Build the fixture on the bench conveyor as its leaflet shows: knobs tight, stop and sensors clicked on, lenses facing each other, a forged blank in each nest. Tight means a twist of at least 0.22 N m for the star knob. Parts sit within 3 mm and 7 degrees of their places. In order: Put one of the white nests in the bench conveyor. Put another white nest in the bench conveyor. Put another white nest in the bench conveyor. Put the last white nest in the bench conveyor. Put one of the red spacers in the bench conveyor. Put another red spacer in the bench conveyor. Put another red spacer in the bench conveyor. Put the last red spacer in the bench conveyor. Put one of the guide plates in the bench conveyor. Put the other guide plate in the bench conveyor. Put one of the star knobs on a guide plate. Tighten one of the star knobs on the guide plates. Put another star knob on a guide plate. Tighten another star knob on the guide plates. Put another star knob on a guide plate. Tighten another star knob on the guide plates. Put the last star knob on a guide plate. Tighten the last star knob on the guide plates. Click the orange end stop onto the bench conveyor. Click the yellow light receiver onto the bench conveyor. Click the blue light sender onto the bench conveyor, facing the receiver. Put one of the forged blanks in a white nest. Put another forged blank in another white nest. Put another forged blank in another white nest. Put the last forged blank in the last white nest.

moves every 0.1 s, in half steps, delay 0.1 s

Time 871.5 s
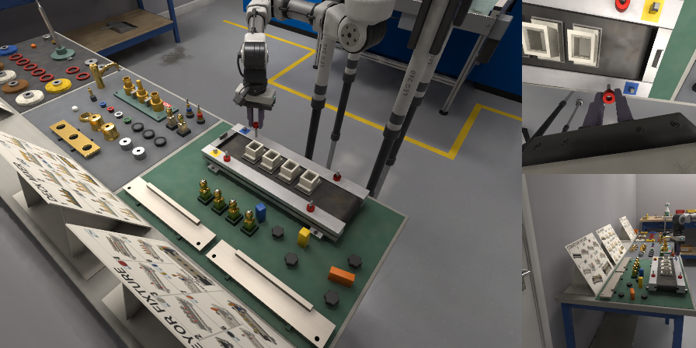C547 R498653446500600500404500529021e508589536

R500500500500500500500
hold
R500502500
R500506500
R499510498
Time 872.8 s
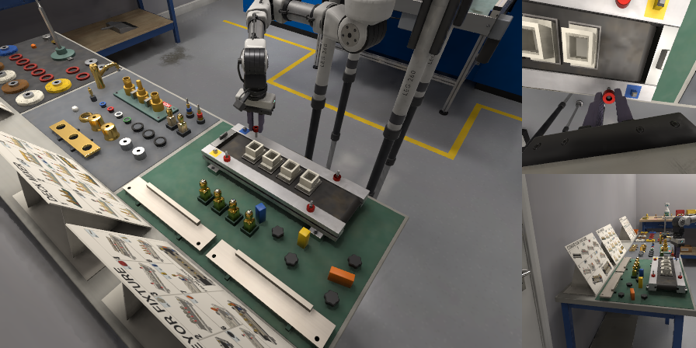C547 R498657446500600500405500530021e508592536

hold
R498508501
R498516501
R499520498
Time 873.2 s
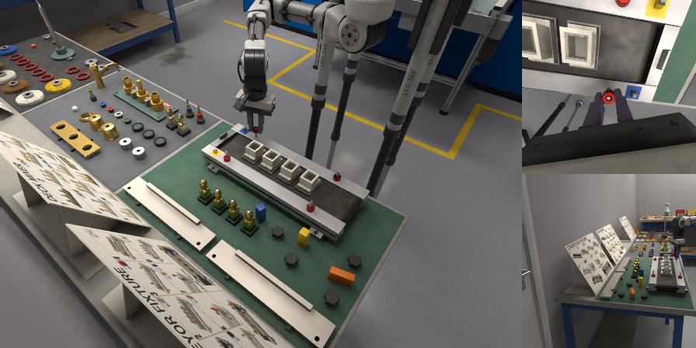C547 R498658446500600500405500530021e508592536

R499522498
R499524498
R499520498
R499512498
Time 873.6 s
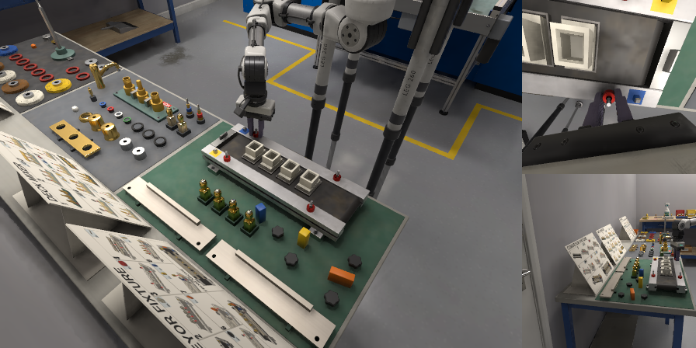C547 R498663446500600500405500530021e508595535

hold
hold
R499500498
R499498498500500500514
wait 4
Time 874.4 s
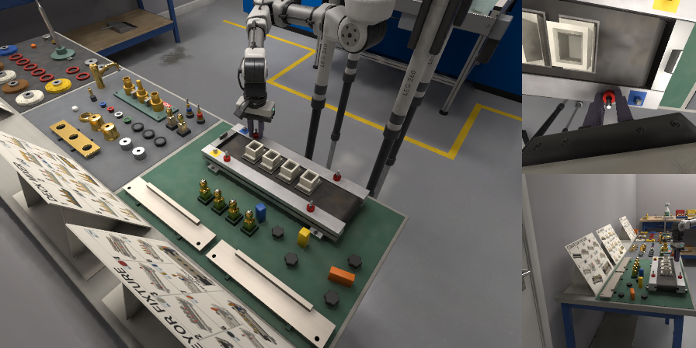C547 R498663446500600501405500530021e508595535

hold
hold
hold
R500482500
R500462500500500500505
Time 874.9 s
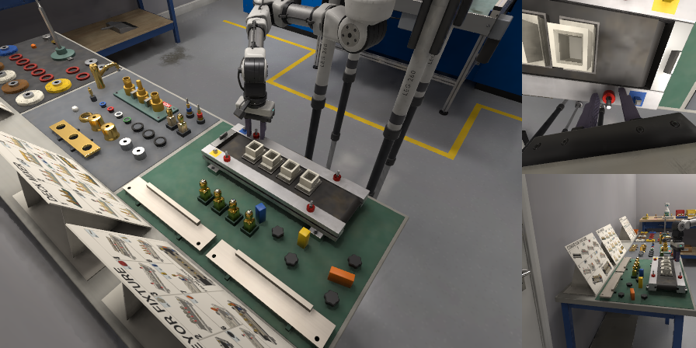C547 R498663446500600500405500530035e507595535

R494444495500496500500e495466496
R482438489500490500511e488460491
R465448477500482500500
R449464466500474500514
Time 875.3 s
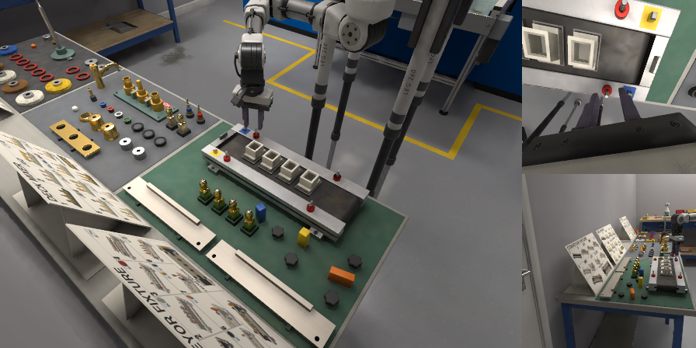C547 R495651444500600500403500525041e506589534

R439482456500470500500
R438498452500468500503
R438502452500468500500
R436502453500470500504e467498447
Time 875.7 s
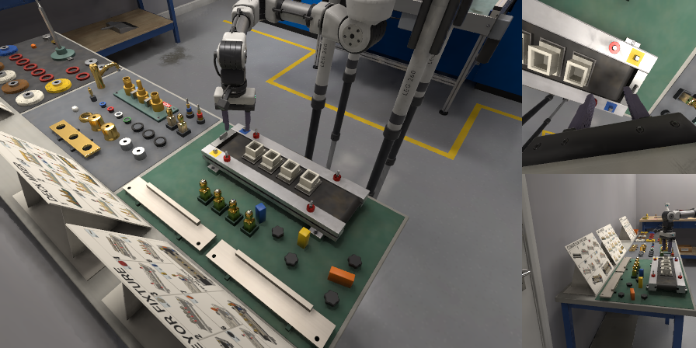C547 R483648435500600500400500503052e499588525

R437500450498470501500e469498446
R437502450498470501503e470500445
R440504450498470501500e472504443
R440506450501470502503e475502444
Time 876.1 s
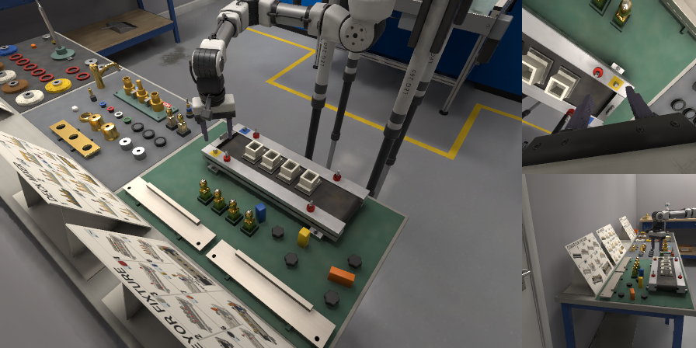C547 R469648424501600500402501481059e492587513

R436504453500468503500e478502441
R434502457498468501503e480500445
R435500454498470501500
R435500451498470501504
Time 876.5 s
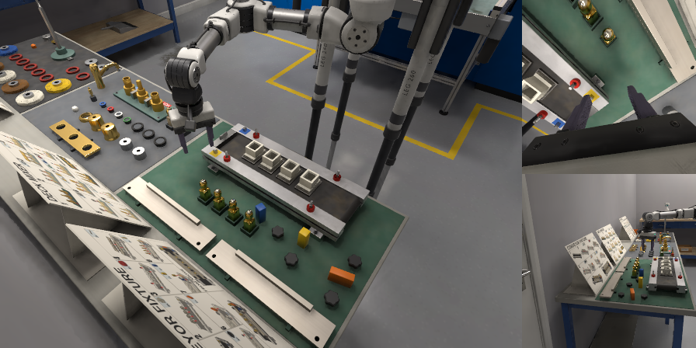C547 R455649415501600500409501458065e487588501

R435504451501470502500
R435504451501470502503
R438502452498470501500e490498427
R440504450498470501500
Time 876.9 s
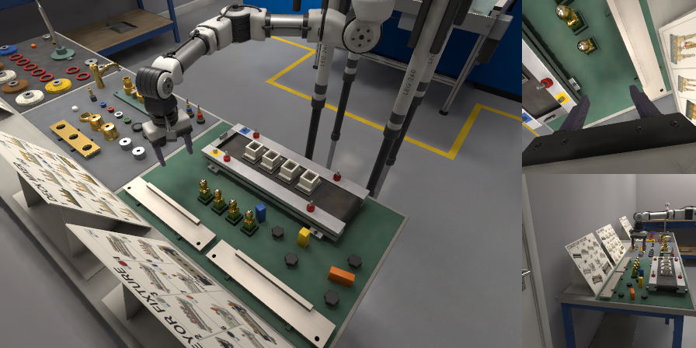C547 R442649404501600501421501439072e484589486

R436514448500474503500
R436526446500478503500
R444536450498482501500
R454538457498486501505
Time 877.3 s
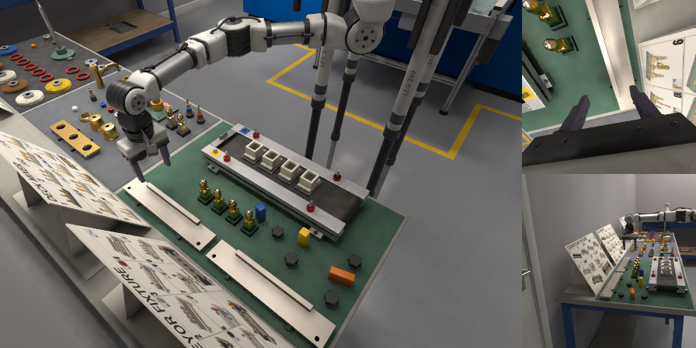C547 R429653393501600500434500425072e483591467

R475538471
R495532486
R502520499501500502500
R500506500501500502497
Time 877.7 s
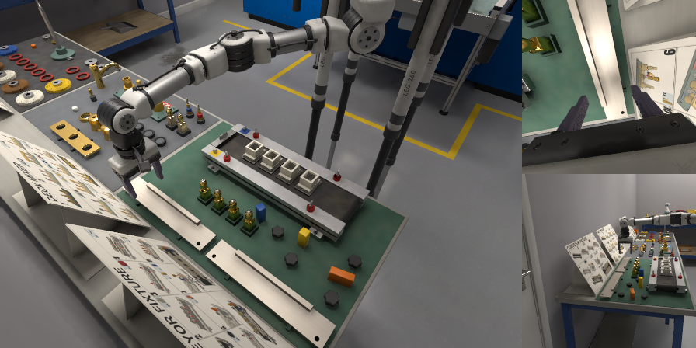C547 R425660388501600500437500422077e485595454

hold
hold
hold
hold
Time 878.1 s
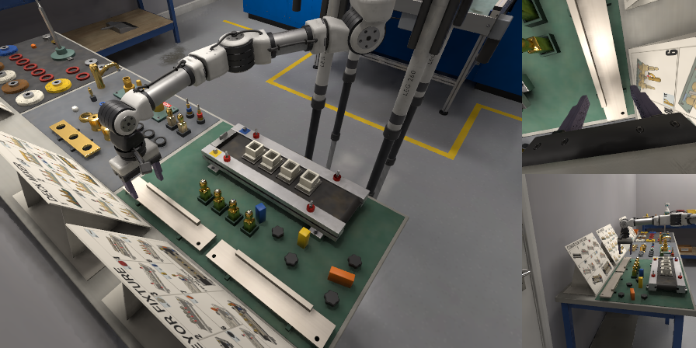C547 R425661388500600500437500422074e485596454

hold
R513504490e500496503
R527510479e501498504
R541518471e500506503
R549528465e501512502
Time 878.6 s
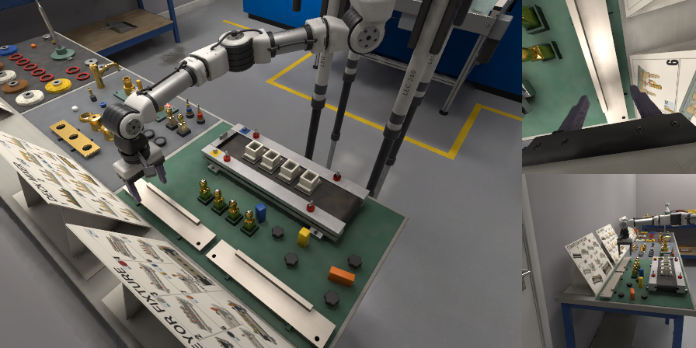C547 R428662385500600500437500422074e485595454

R543542467
R527550477
R516550491
R506542498
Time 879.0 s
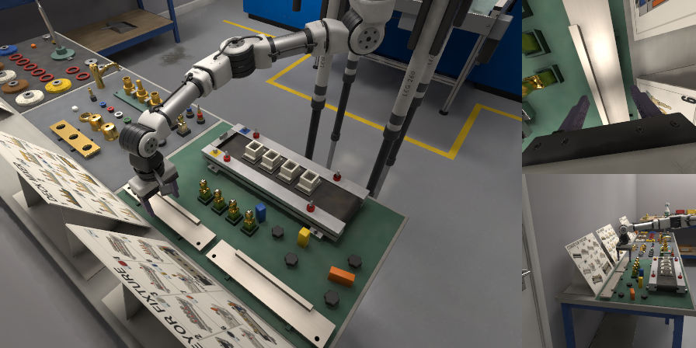C547 R436671379500600500437500422074e486599453

R501530502
R501522502
R500512500
hold
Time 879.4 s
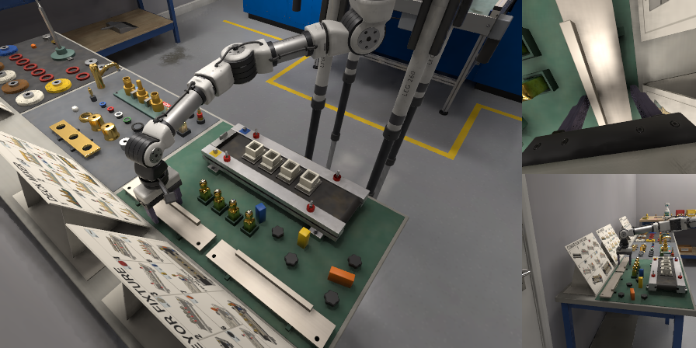C547 R437677379500600500437500422074e487603453

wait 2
R500500500500500500460
R500500500500500500460
R500500500500500500460
hold
R500500500500500500460
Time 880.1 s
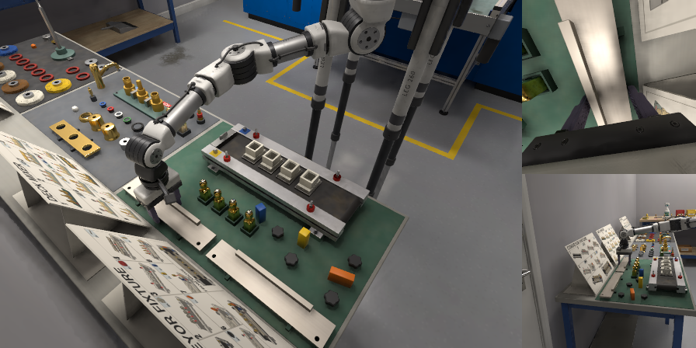C547 R436677379500600500437500422060e487604452

R500500500500500500490
R500500500500500500490
R500500500500500500490
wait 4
R500492500
R500484500
R500470500
R500458500
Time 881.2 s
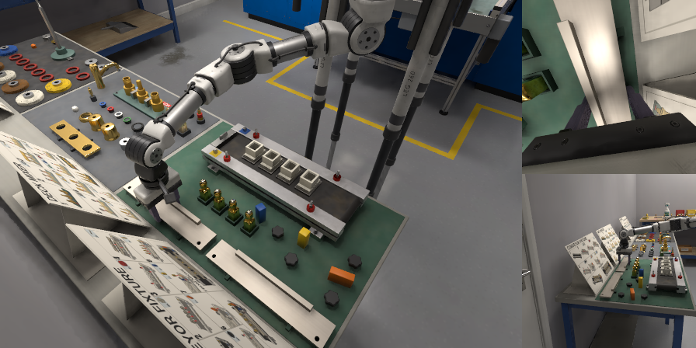C547 R436676379500600500437500422059e487603453

R500440500e495466506
R500432500e495460506
R500428500e496462508
R502430503e497466512
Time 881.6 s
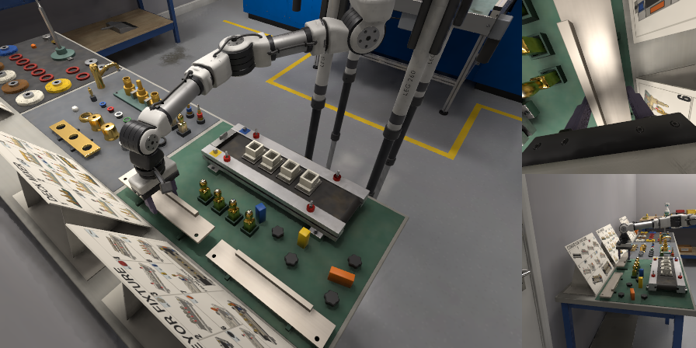C547 R436664379500600500437500422059e485596455

R517428509500504500500e492462526
R535430516500510500500
R546440520500516500500
R550452520500522500500
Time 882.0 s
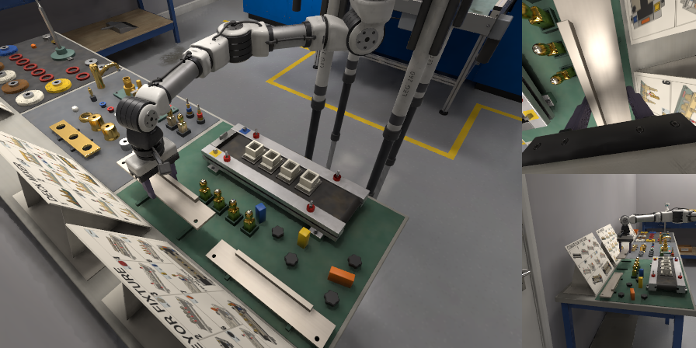C547 R440651381499600500435500424059e484590460

R553474520500528497500
R555488523500534497500
R555494523500536500500e498494544
R557494522500536500500e499492538
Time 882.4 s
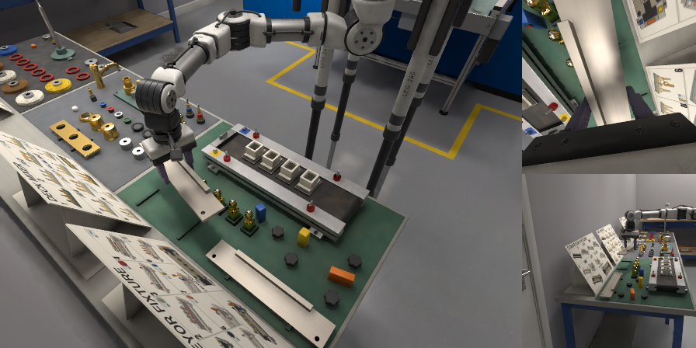C547 R451645385500600500420500439059e483587470

R556494520500536497500e500494533
R554496522500536497500e501496532
R556494520500536500500
R557496522500534500500
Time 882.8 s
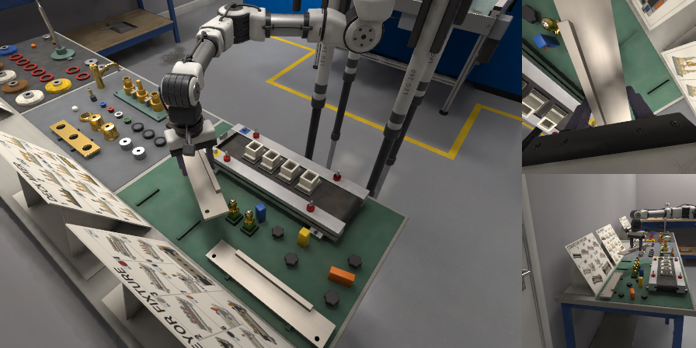C547 R464645390500600500406500467059e483586480

R553490520500534500500
R546494520500536497500
R541494517500536497500
R535496513500536500500e502492516
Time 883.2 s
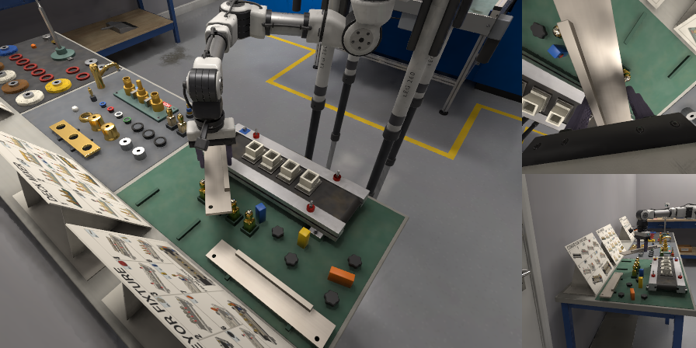C547 R474644394500600500401500489059e484586484

R532496513500536500500e502492516
R531496514500536500500e502496516
R531498514500534500500e502498516
R531498514500534500500e503496513
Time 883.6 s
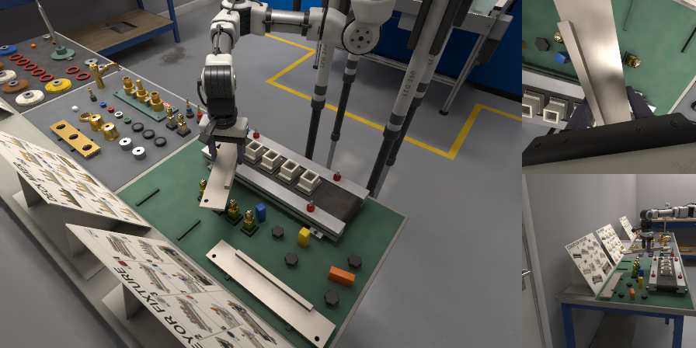C547 R482644397499600500402499520059e484585488

R531496514500536497500e503496513
R531496514500536497500e503498513
R531496514500534500500e503496513
R531496514500534500500e503496513
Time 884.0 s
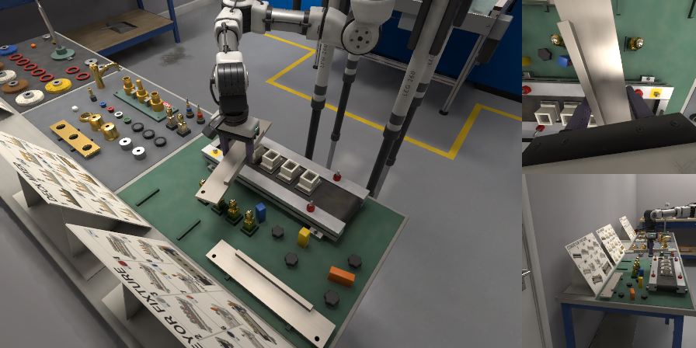C547 R488644400500600500410500543059e485584491

R531494514500536500500e503496513
R531496514500536500500e503494510
R531498514500534500500
R529498515500534500500
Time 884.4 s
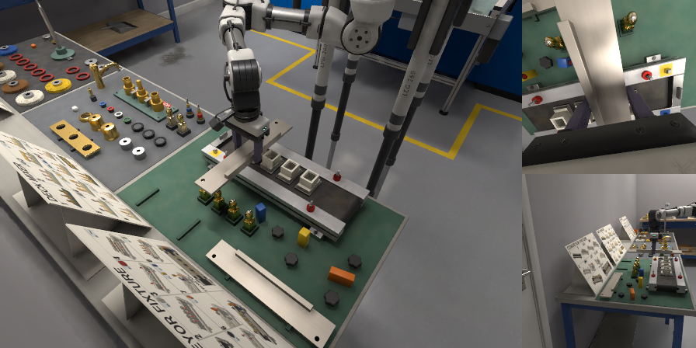C547 R495644403499600500427500568059e485583494

R527498512499536498500
R524498512499536498500
R524498512502534499500
R524498512502534499500
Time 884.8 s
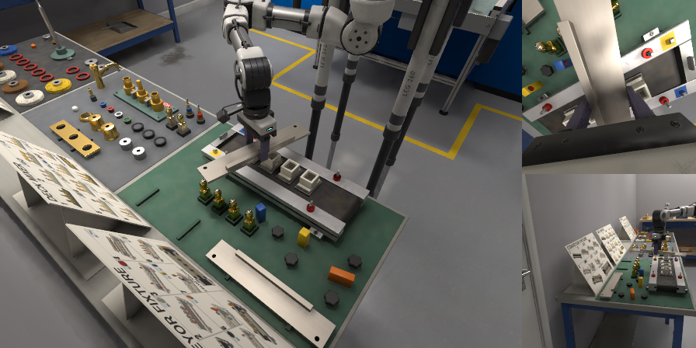C547 R500644406500600500445500583059e486584496

R525498513500534500500e503492510
R525500513500536500500e503490510
R525500513500536500500
R525498513500534500500
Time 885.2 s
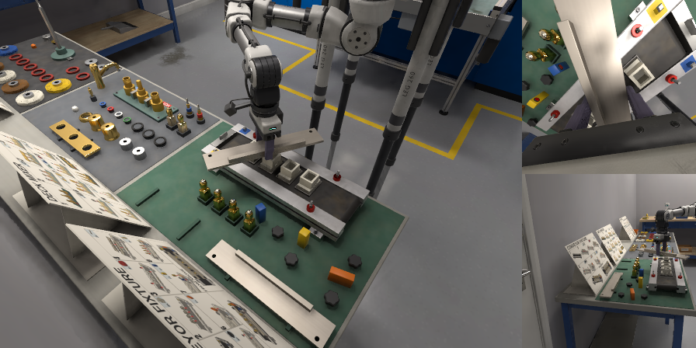C547 R505645408500600500469500595059e486583497

R524498515500534500500
R524498515499534498500
R522500513499536498500
R523500510500536500500
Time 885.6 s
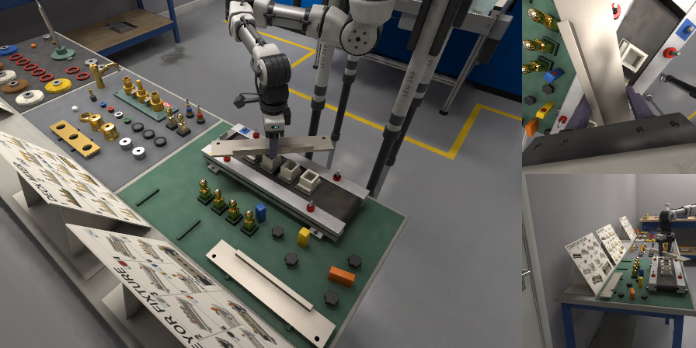C547 R510645411500600500495500600059e487583499

R524498512500534500500
R524498512500534500500
R522498513500536500500e501494504
R522498513500536500500e502490503
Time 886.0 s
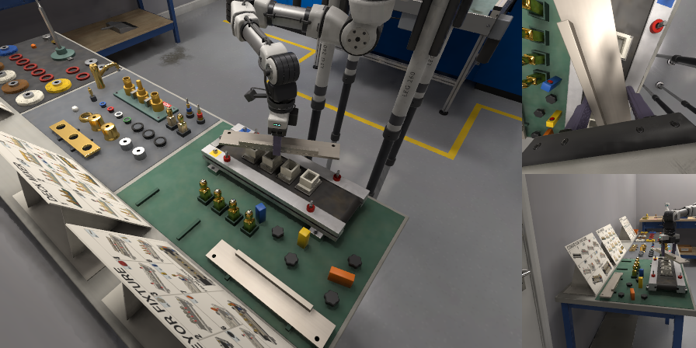C547 R515645414500600500522500598059e487583500

R525500513500534500500e502492503
R527504515500534500500e502500503
R527506515500536500500e501500504
R528514514499534498500e501506502
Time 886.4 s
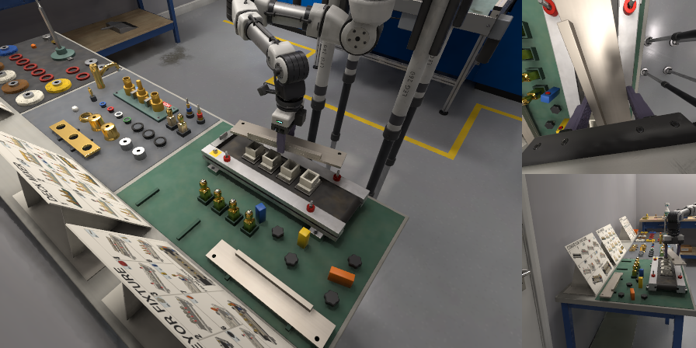C547 R520646417500600500547500588059e488581501

R520522510499522498500e500512503
R509528506500508500500e499514498
R503524500500502500500e499512496
R500516500e500510497
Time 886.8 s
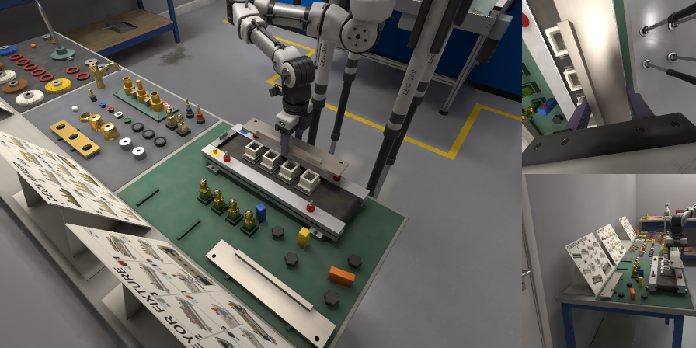C547 R524651419500600500562500579059e487584501

R500506500e500502500
hold
hold
hold
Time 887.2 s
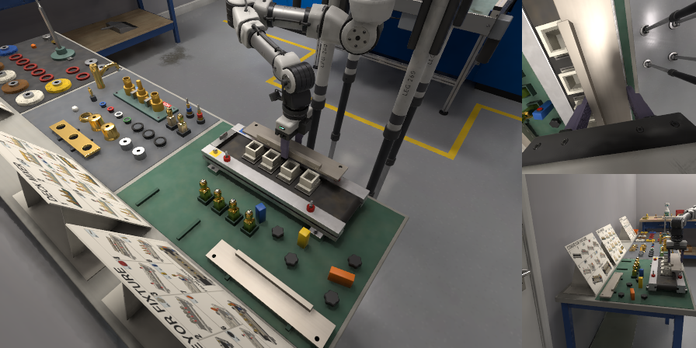C547 R525654419500600500562500578059e487585501

R498500501500502500500
R500504503
R500506503
R500506503
hold
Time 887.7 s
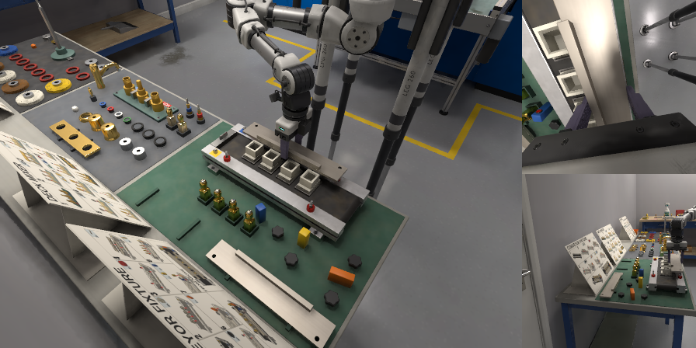C547 R524655419500600500563500578059e487586501

hold
hold
R499502498
R499506498
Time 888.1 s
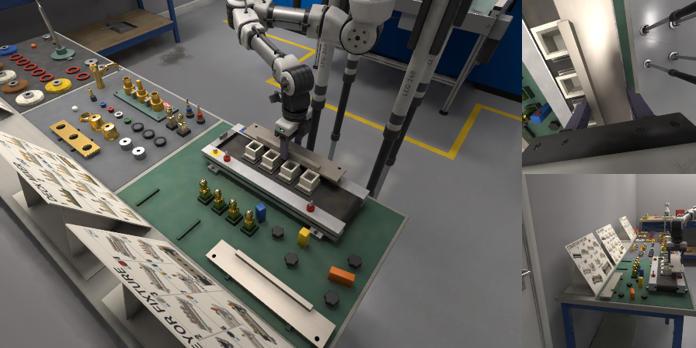C547 R524656419500600500563500578059e487586501

R502508499
R502508499
hold
hold
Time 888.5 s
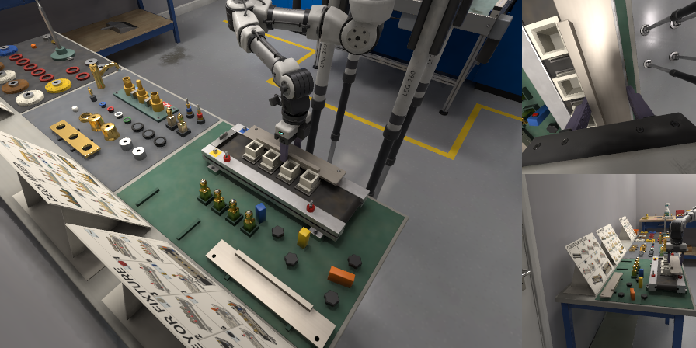C547 R524659419500600500563500578059e487587501

hold
R500502500
R500506500
R501508502
R501508502
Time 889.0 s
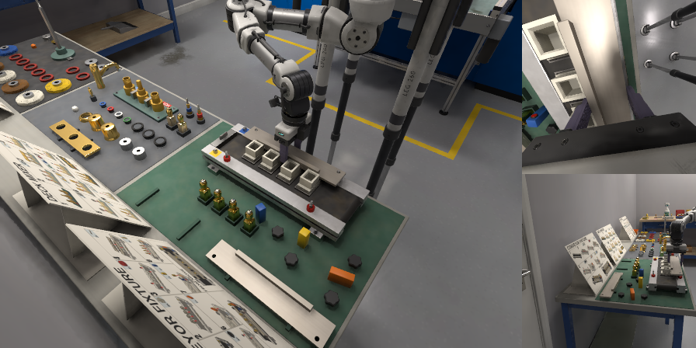C547 R524660419500600500563500578059e487588501

R501512502
R501518502
hold
hold
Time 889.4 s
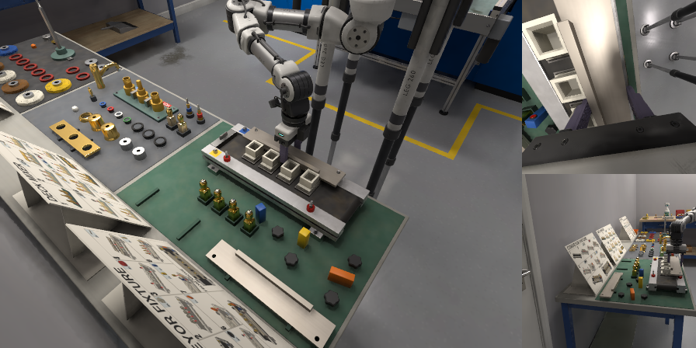C547 R524660419501600500563499578059e487589500

R500506500
R500496500
R500494500
hold
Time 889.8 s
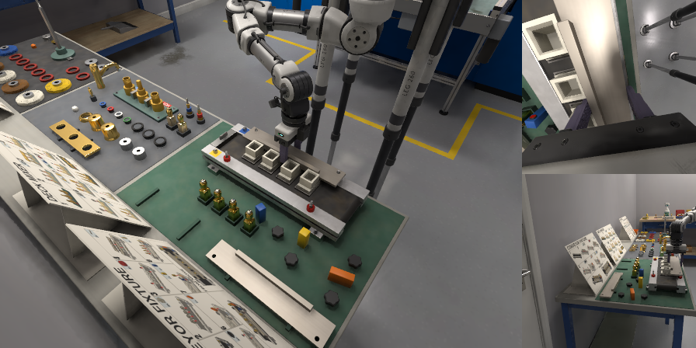C547 R524660419500600500563500578059e487589501

R500494500
hold
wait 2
R501498502
R500500503500502500500
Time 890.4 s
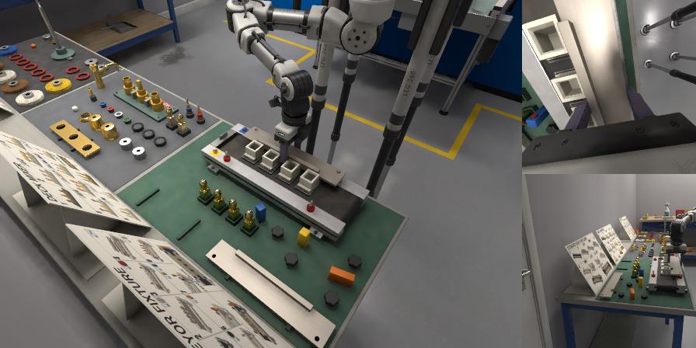C547 R524659419500600500563500578059e487588501

R501502502
R500502500
R500502500
hold
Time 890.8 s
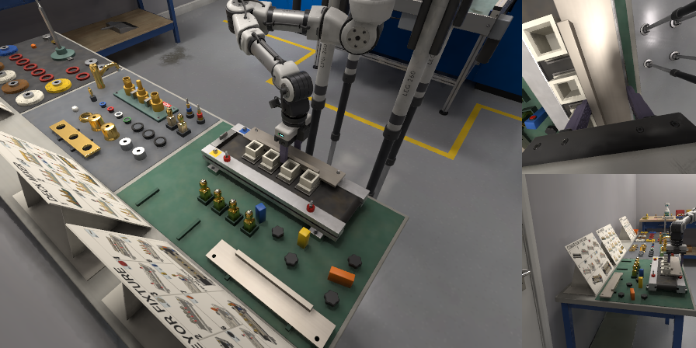C547 R524660419500600500563500578059e487589501

hold
hold
R498500501
R498504501
R500504500
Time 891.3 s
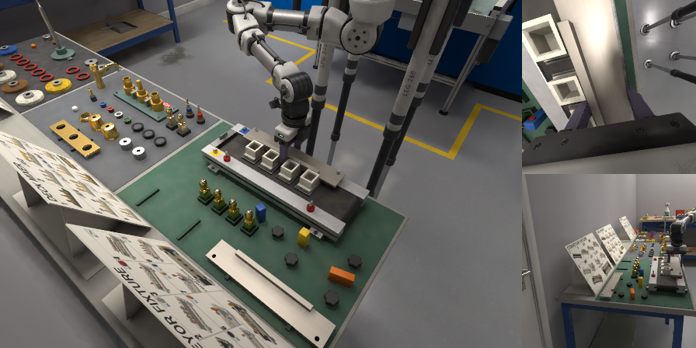C547 R524661419500600500563500578059e487589501

R500504500
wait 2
R500498500
R501500502500500500514
R501500502500500500511
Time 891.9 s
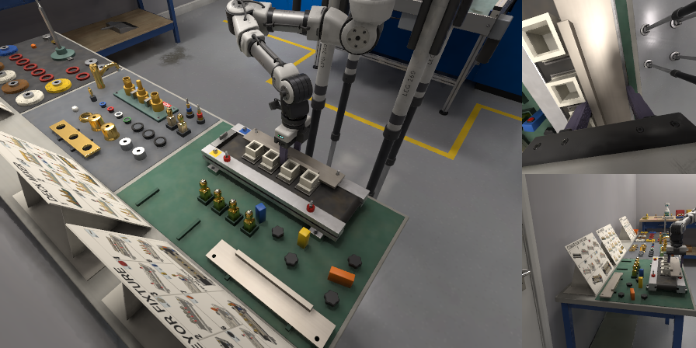C547 R524662419500600500563500578059e487590501

hold
hold
hold
hold
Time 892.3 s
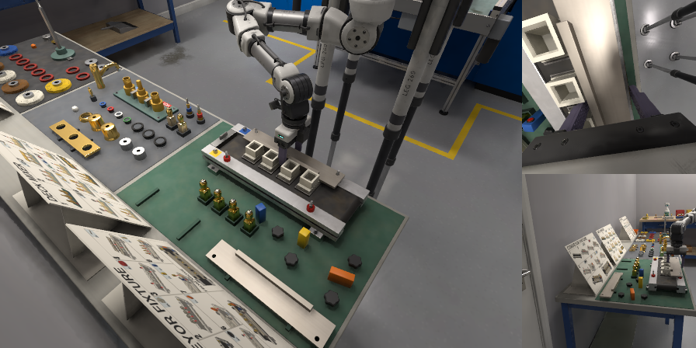C547 R524662420500600500563500578070e487590501

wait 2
R500480500e498484501
R500460497e500472500
R499444486e496466491
R498440471
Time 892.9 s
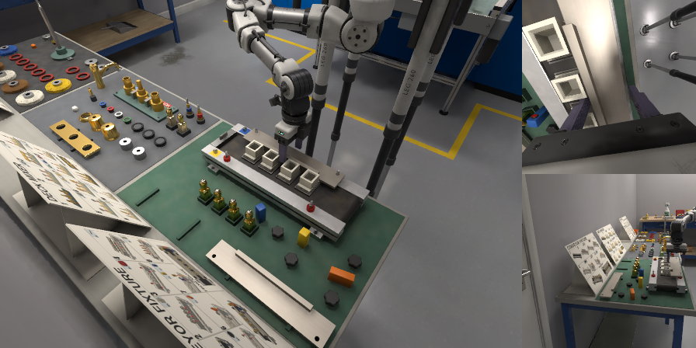C547 R524658419500600500563500578070e487587501

R496450445
R497470424
R495486411
R494498409e491496409
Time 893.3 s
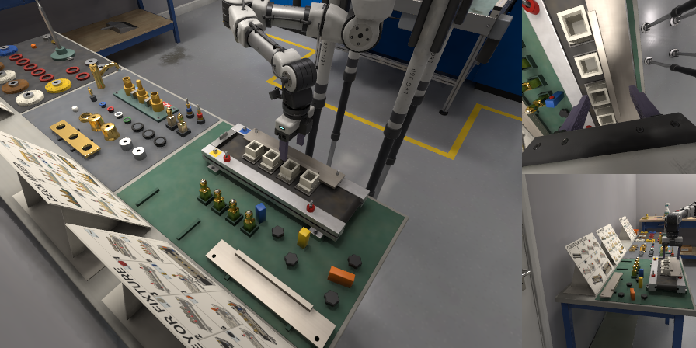C547 R524647406500600500563499578070e484583485

R497504410
R499504410
R499502410
R498506411498500501505
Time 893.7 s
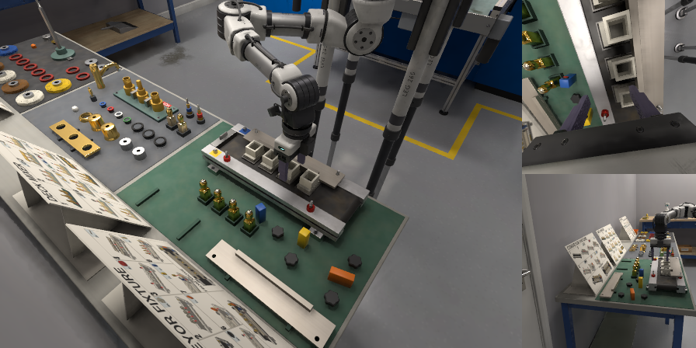C547 R523647389501600501563499578070e483583470

R497504410e513502418
R495502408e517500419
R498502408e521500421
R499504410498500501497
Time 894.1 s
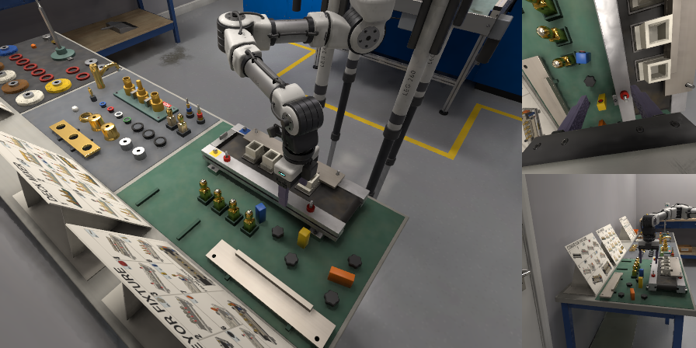C547 R522648370500600501563499577075e486584452

R498502411
R498502411
R497504410499500498508
R497504407e540504427
